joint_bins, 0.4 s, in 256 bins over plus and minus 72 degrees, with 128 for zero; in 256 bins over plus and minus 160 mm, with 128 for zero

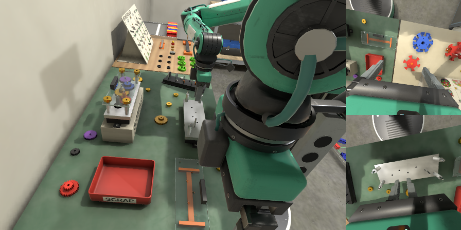R joints 68 23 -90 121 67 -93 97, 390 -14 131, 1 0 -100, -1 100 0, 20. L joints 7 99 -3 114 99 -90 23, 435 521 320, 0 0 -100, 0 100 0, 110. Torso joints 710. Base. Camera 519 657 552, -5 -79 -62, -99 -2 10

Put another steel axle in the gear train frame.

128 150 127 140 127 132 118 46 128 128 128 128 128 128 128 255 128 128 128 128
